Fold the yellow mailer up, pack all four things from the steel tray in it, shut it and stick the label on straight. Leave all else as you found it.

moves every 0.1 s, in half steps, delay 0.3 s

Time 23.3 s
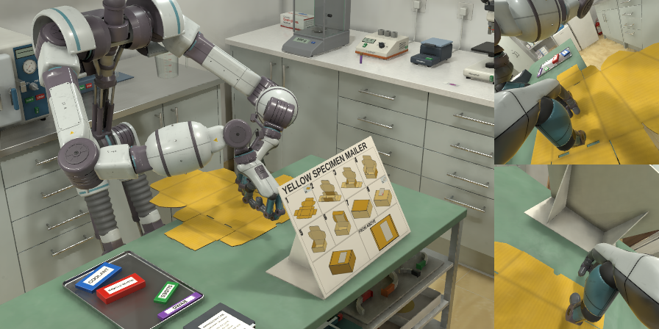C525 R505744686485598514570521431026t524526633i525589635m508554593e381702687 L499748733500600500563500578040t522472653i530412654m506410654e514715860

hold
R500502500499500498500 L500502500
R502512499498500497500e492502498 L500508500502500499500
R502524499496500493500e486508500 L497514499503500498500
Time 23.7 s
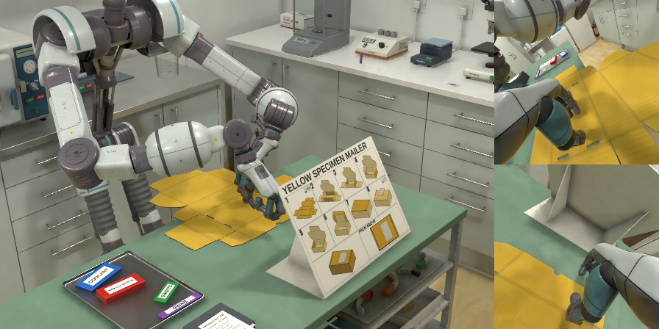C525 R505744686485598514570521431026t524526634i525590635m508555593e381702687 L499748733500600500564500577040t521472653i530412655m506412654e514715860

R503538498492500491500 L497518499
R504544499491500489500 L499518498503500498500
R504542499492500491500 L500516500
R503532498493500493500 L500510500
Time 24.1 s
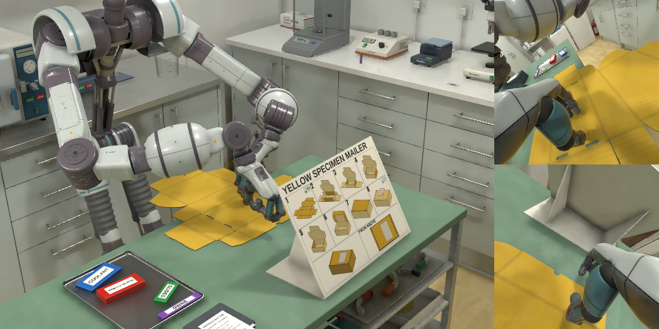C525 R506747685488598512570517431026t524526634i525590635m508555593e379704687 L499750733501600502564498577040t521472653i530412655m506412654e514716859

R502524499 L501510502
R502516499 L501512502i500499500
R502510499499500498500
R500508500 L503514501
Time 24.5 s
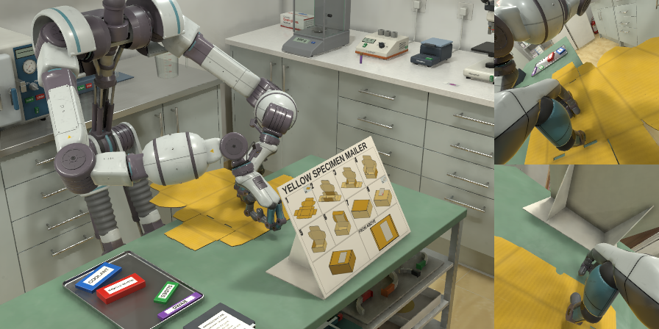C525 R507755685493600507571510430026t524526634i525590635m508555593e376707689 L498752732501600502564497577040t521472653i530413655m506412654e513716859

R500506500
L501512502501500497500
R502502499 Li500498500
Li500497501
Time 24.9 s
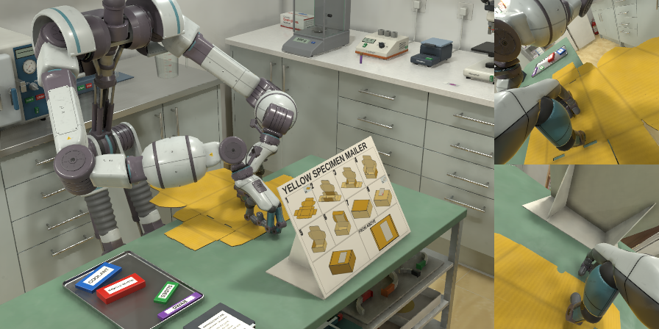C525 R507757685494600506571509430026t524526634i525590635m508555593e376708689 L498752732501600502564498577040t521472653i530413654m506412654e513716859

hold
hold
Li500496501
hold
Ri499501501
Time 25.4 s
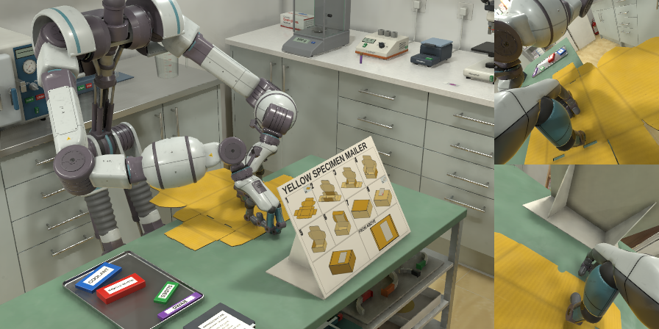C525 R507757685494600506571508430026t524526634i525590635m508555593e376708689 L498752732501600501564499577040t521472653i530413654m506412654e513716859

R499502503
R498502504 L503510501
R494504506 L503508501i500495501
R493504504
R493504504i500500501 Li500495501
R495504503 Li500496501
R495504503 Li500496502
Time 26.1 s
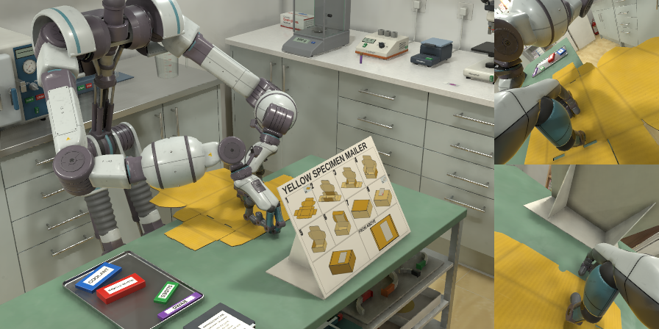C525 R506757686494600506571508430027t524526634i525591635m508555593e375709689 L499752733501600501564498577040t521472653i530412654m506412654e513716859

R495504503
R495504503i500499500
R495506503
R495506503
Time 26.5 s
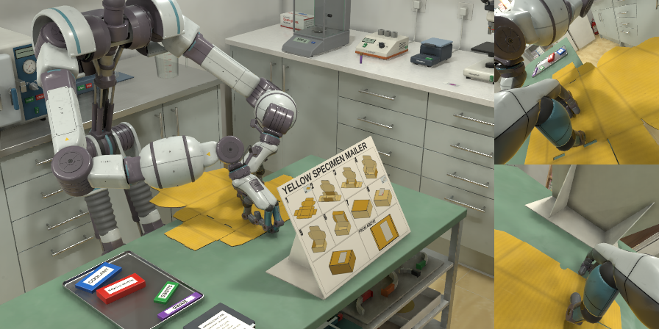C525 R505757687494600506571508430027t524526634i525592636m508555593e374709689 L499752733501600501564498577040t521472653i530412655m506412654e513716859

R497504502i500496499
Ri500495499 Li500495500
R498500501i500494499
R499496503i501494499
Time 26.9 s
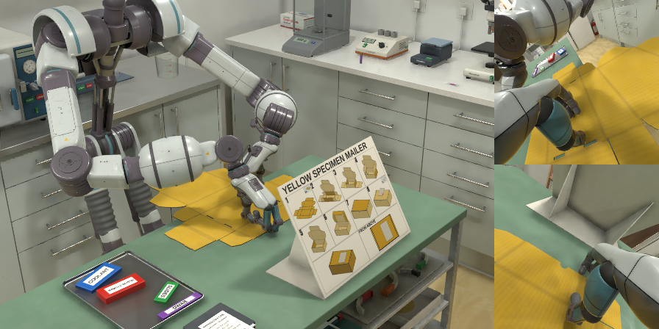C525 R504757688494600505571508430028t524526634i524594636m508555593e373709689 L499752733501600501564498577040t521472653i530412655m506412654e513716859

R499492503i501493499
R501490502
R499490503i501493498e501490494 Li499496500
R499488503i501494498
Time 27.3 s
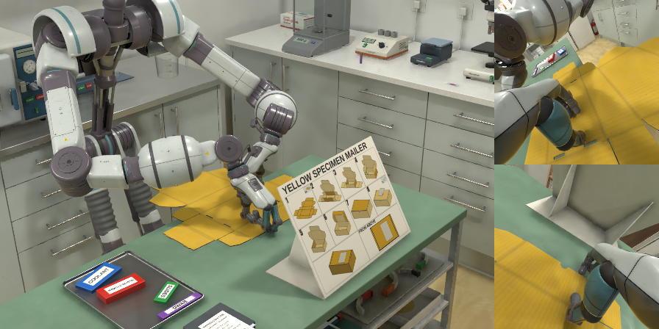C525 R504757688494600506571508430028t524526634i524593636m508555593e373709689 L499752732501600501564498577040t521472653i530411655m506412654e513716859

R499486503i501494498
R499488503i500501500 Li499498501
R500490500i499504501
R500492500
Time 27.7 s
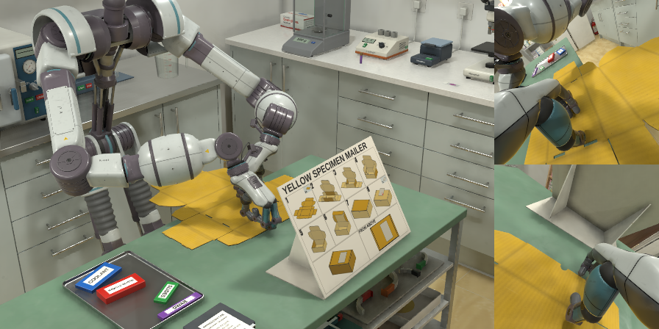C525 R504754688494600506571508430025t524526634i525587634m508555593e373708688 L499752733501600501564498577041t521472653i530410654m506412654e513716859

Li499498501
R500500500i500501500
Li499498501
hold
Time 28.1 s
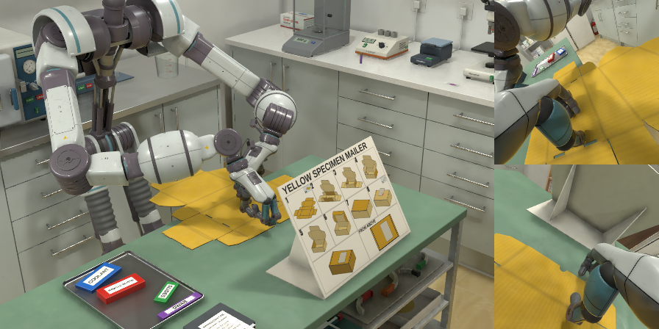C525 R503752688494600506571508430026t524526634i525590635m508555593e373707688 L498752733501600501564498577041t521472653i530411655m506412654e513716859

Li500499500
hold
hold
R502504499
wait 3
R501496497505500504500 L497500502
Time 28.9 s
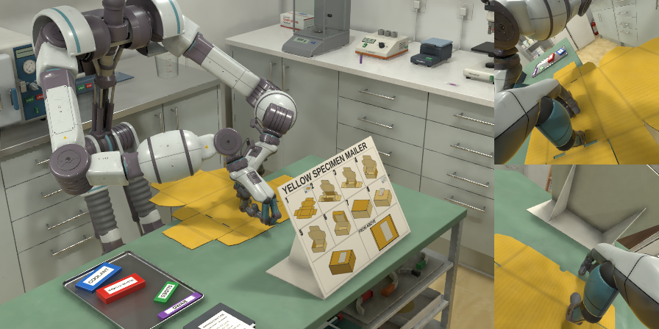C525 R503752688494600506571509430026t524526634i525591635m508555593e373707688 L498752732501600501564498577041t521472653i530411655m506412654e513716859

R501490494507500507500 L492490506
R500476493509500511500 L484480508i500500501
R497466495512500511500 L478476514i500501500
R496454493513502513500 L469484526
R493454493516502516500 L462496537
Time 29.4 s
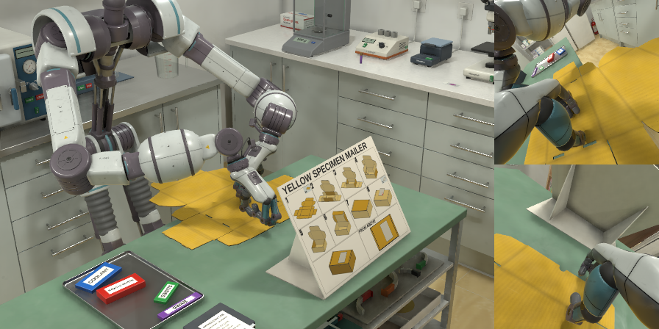C525 R503751688491599509571513431026t524526634i525591635m508555593e375706687 L497751733502600502564498577041t521472653i529410655m506412654e514716860

R493448490516500516500 L453502548499502503500
R492446488516500516500e527462487 L447502557
R492448491516502516500e528462488 L442502560498502504500
R492450491516502516500 L442500560
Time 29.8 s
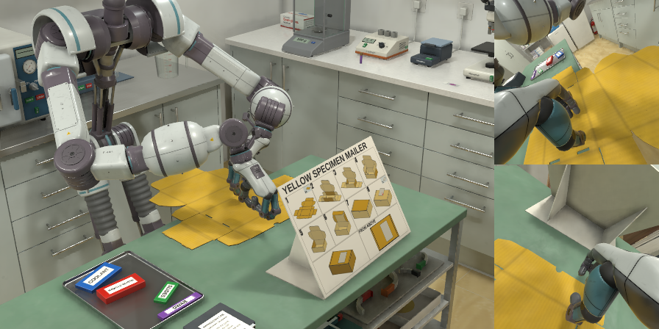C525 R502742687482596519568526432026t524526634i525591635m508555593e380700686 L491748739502600502564497577040t521472653i529411655m506412654e513716866

R493454493514500514500 L451500552499502503500
R494462492512500514500 L462502540
R497474495511500512500 L474506527
R499484496509500511500 L484508516
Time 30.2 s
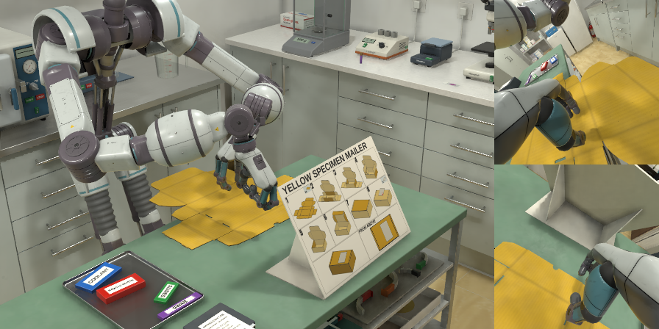C525 R500731685472592529564540435026t524526634i525591635m508555593e385693684 L479748751501600500564499576040t521472653i529411655m506412654e511717878

R501492497 L489512512
L491514511
L491516508
L495514503
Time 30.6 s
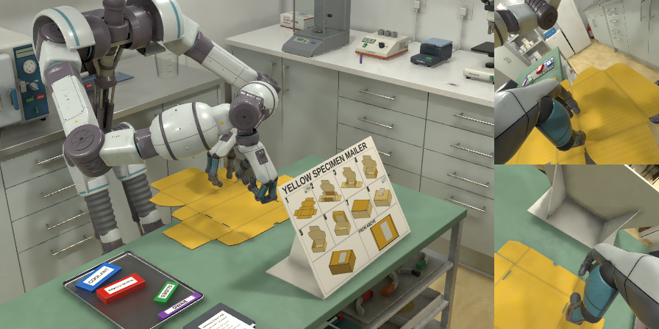C525 R499725685465587535561550438026t524526634i525591635m508555593e389690684 L475749756500600500565500576040t521472653i529411655m506412654e510717882

L498512501
L500508500
L500506500
L500506500
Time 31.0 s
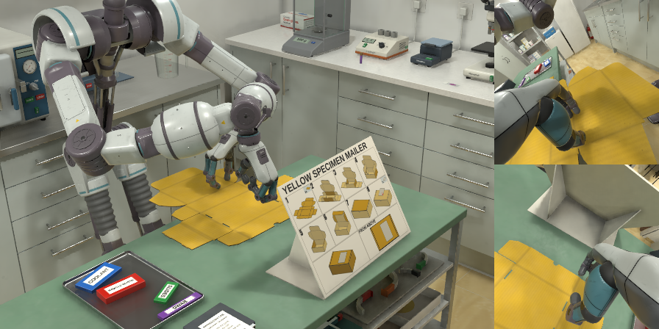C525 R499725685465587535561550438026t524526634i525591635m508555593e389690684 L473752757500600501565500576040t521472653i529411655m506412654e509718883

L498506501
L500506500
R500500500 L501506502
hold
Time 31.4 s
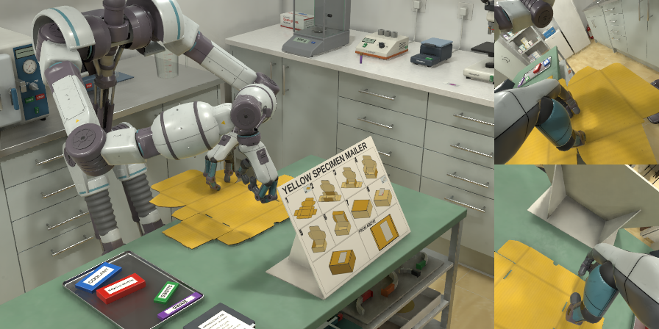C525 R499725685465587535561550438026t524526634i525591635m508555593e389690684 L473753757500600501565500576040t521472653i529411655m506412654e509718884

Lm499500501
hold
hold
hold
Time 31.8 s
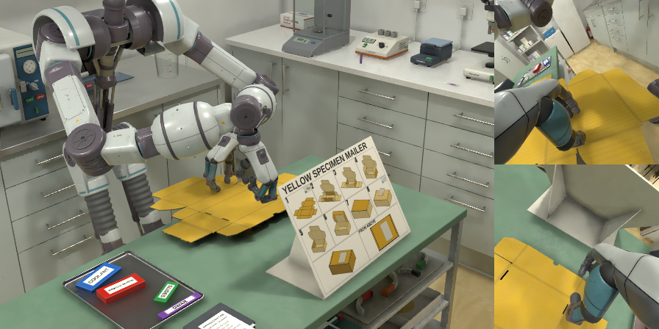C525 R499725685465587535561550438026t524526634i525591635m508555593e389690684 L473754757500600500565500576040t521472653i529411655m506412654e509719884

hold
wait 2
Rt505502501i500504502m500500501 Lm501500500
Rt532519503i500522509m500499518
Rt555543494i502555504m497536555
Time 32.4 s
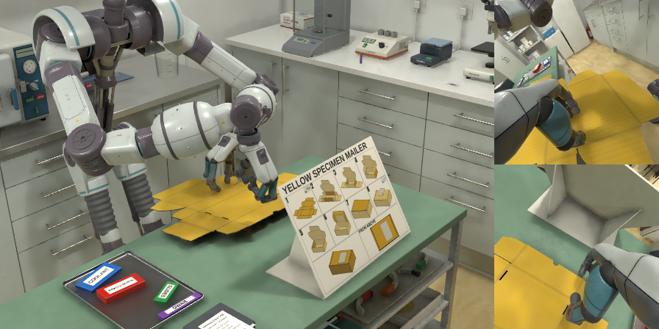C525 R499725685465587535561550438026t524526634i525591635m508555593e389690684 L473754757500600500565500576040t521472653i529411655m505412655e509719884

Rt555565477i505567490m497601552 Lm500500499
Rt526573461i513558476m499624513
Rt495560462m501588480
Rt488534475
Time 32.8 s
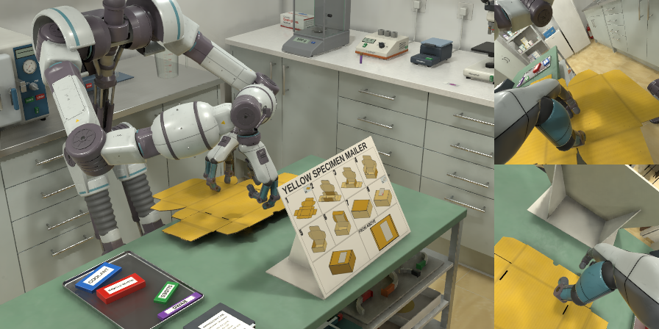C525 R499725685465587535561550438034t581566629i526646640m505595652e389690684 L473754757500600500565500576040t521472653i529411655m506412655e509719884

R498500501t493512489i502501499m501506495
Rt497496506i502490510m500476514
Rt490486519i503482516m501407517 Lm500500501
Rt479478523i502468523m501375471
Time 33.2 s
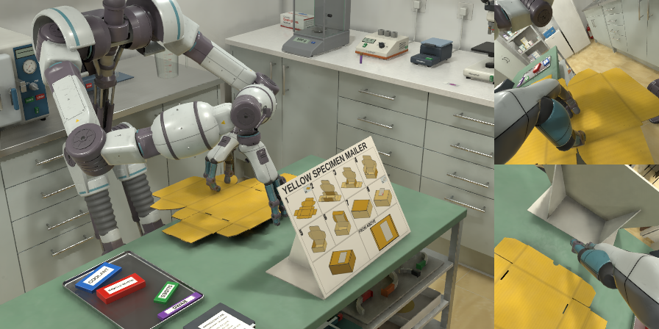C525 R499725685465587535561550438034t581625590i537676621m506682633e389690684 L473754757500600500565500576040t521472653i529411655m506412654e509719884

Rt469478517i502475516m501407429
Rt475486507 Lm499500500
Rt488496499i500491505
Rt497497502m500500492
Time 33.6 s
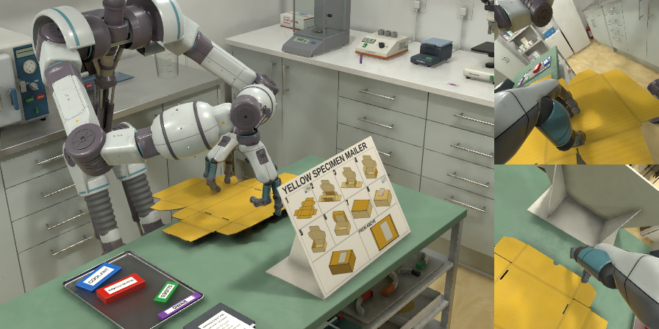C525 R499725685465587535561550438000t557604615i540645645m507553610e389690684 L473754757500600500565500576040t521472653i529411655m506412655e509719884

Rt500497502m500501497
Rt503498502i500501499m500500499
Rt512505499i499513493m500497518
Rt522516492i498522487m499526563 Lm501500500
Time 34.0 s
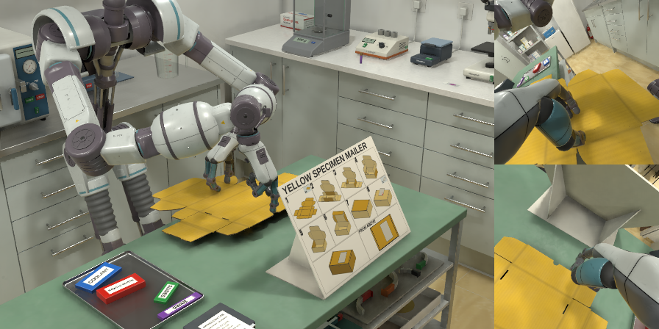C525 R499725685465587535561550438000t545597617i540637650m507550581e389690684 L473754757500600501565500576040t521472653i529411655m505412654e509719884

Rt523524482i498532477m499594569
Rt511526475i498523482m499636522
Rt508516479i499513489m500608480 Lm500499500
Rt499508490i499507492
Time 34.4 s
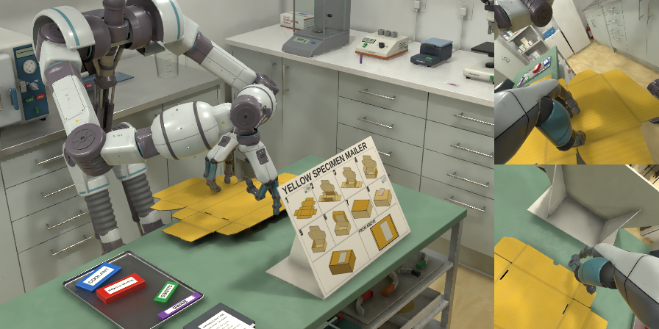C525 R499725685465587535561550438000t569611611i539661635m506580648e389690684 L473754757500600500565500576040t521472653i529411655m506412654e509719884

Rt500503495i500501498m500511490
Rt501499502i498480512m500490507 Lm500499501
Rt506494504i497452515m500459519
Rt508492506i497439505m500436512
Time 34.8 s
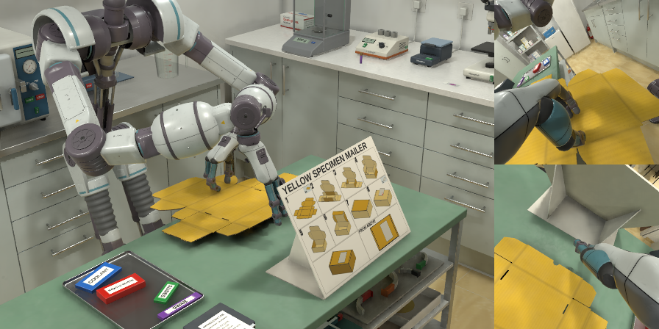C525 R499725685465587535561550438032t573628591i537673625m506687629e389690684 L473754757500600500565500576040t521472653i529411655m506412654e509719884

Rt507493504i498453492m500442499
Rt506495503i499478492m500465493
Ri500492496
Ri500497498m500493497
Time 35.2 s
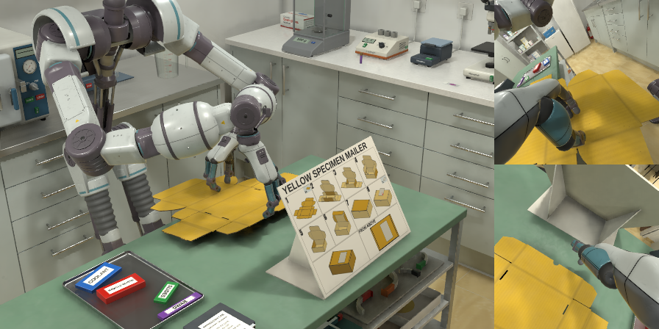C525 R499725685465587535561550438000t580621597i534609635m506622644e389690684 L473754757500600501565500576040t521472653i529411655m506412655e509719884

Rt500499500
R502504499497500499500
R504512502490498499500
R506526506483496497500
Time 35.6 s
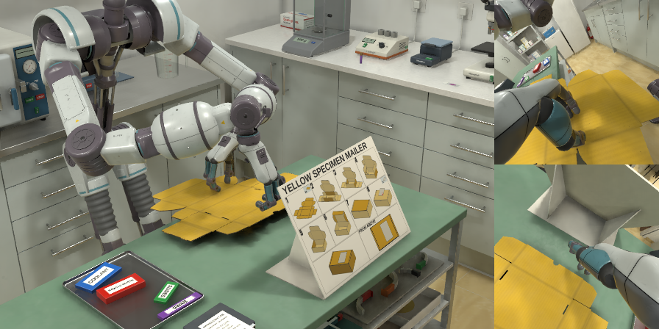C525 R499725685465587535561550438000t583618598i533601630m506606638e389690684 L473754757500600501565500576040t521472653i529411655m506412655e509719884

R510542508478496496500 Lm500500499
R510554508475496495500
R513558508474494493500
R513558508477494494500
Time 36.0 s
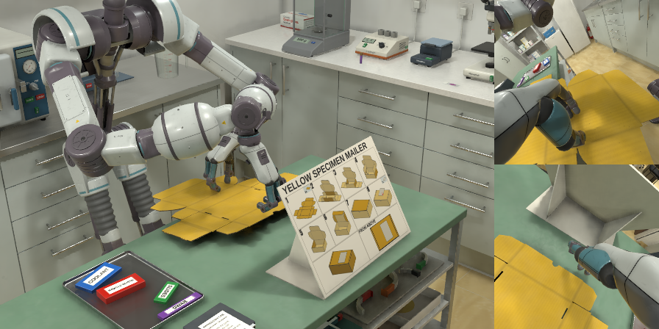C525 R500730685466590526563542435000t583618598i533601630m506606638e388692684 L473754757500600501565500576040t521472653i529411655m506412655e509719884

R509556506479494494500
R503550505485496496500e492514506 Lm499499501
R499540503e492510503
R498536501
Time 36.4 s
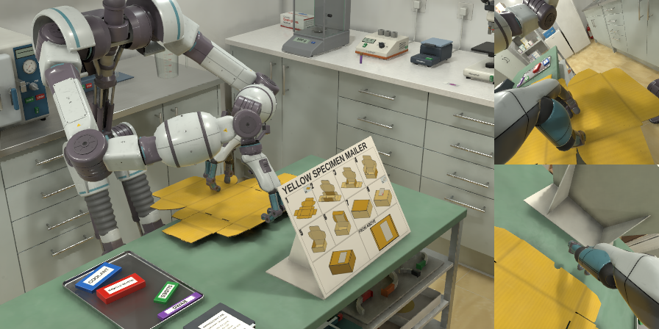C525 R502742686469594510567529431000t583617598i533601630m506606638e388697686 L473754757500600500565500576040t521472653i529411655m506412654e509719884

R497536502
R497530502
R497518502 Lm501500500
R496512505
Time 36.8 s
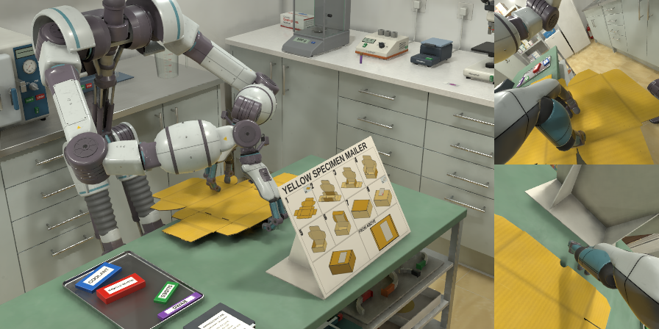C525 R502750686470595506567526431000t583617598i533601630m506606638e386699687 L473754757500600501565500576041t521472653i529411655m505411655e509719884

R492506510
R487502513 Lm500501500
R482500517
R482500519
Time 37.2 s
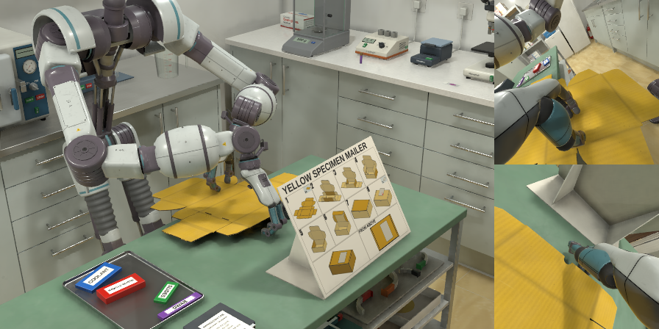C525 R501753687470595506568526431000t583617598i533601630m506606638e385701688 L473754757500600500565500576041t521472653i529411655m506411654e509718884

R482502519
R484500516
R489500512
R494500509t499501500
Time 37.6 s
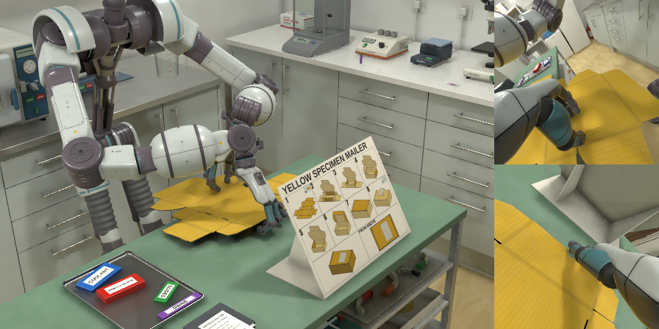C525 R498753691470595506568526431000t583617598i533601630m506606638e382702688 L473754757500600500565500576040t521472653i529411655m506412654e509719884

R496500505t500500501
R498500501 Lm500499500
hold
Rt501500500
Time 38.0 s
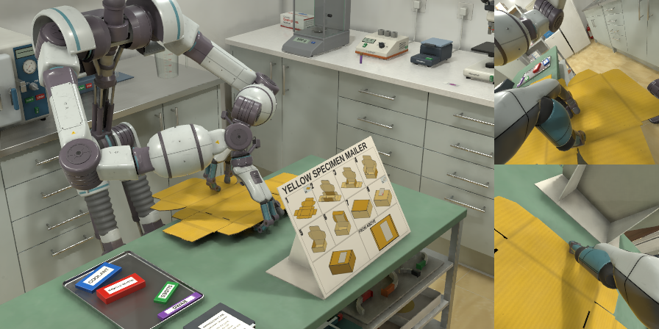C525 R496753693470595506568526431000t582618598i533601630m506606638e381703687 L473754757500600501565500576040t521472653i529411655m506412654e509719884

hold
R500500500502500499500 L499498498
R500500500503502498500 L499494498
R499500498506502494500 L502490499
R501500497508504490500 L503486498
R501502497509504489500e481504496 L504482495
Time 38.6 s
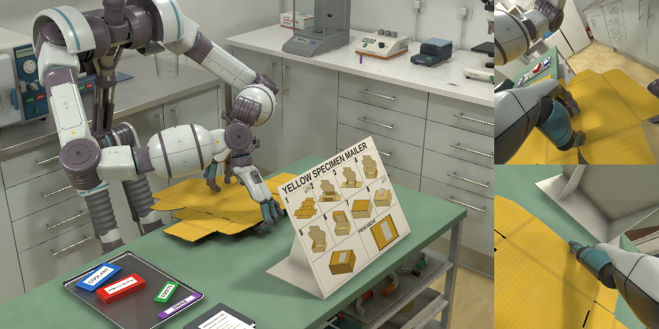C525 R496753693470595507568526431000t583618599i533601630m506606638e380703687 L473753757500600501565500576040t521472653i529411655m506412654e509718884

R501502497509504492500 L504480495
R499500498506502494500 L509480492498502501500
L516482484497502502500
L525484476495500503500
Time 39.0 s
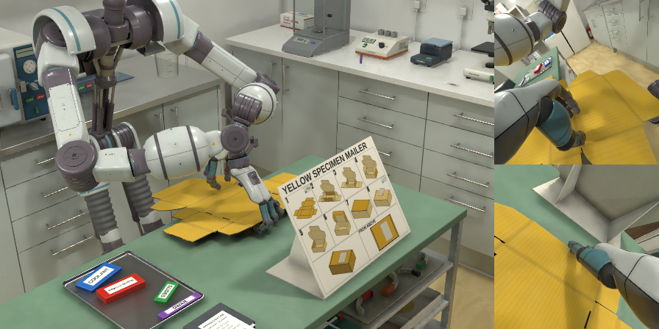C525 R496753693476596513567526431000t583618599i533601630m506606638e377704687 L474750757500600500565500576040t521472653i529411655m506411654e510717882

L534484468496500505500
L539486462494500506500
L542488458493500504500
L544496458
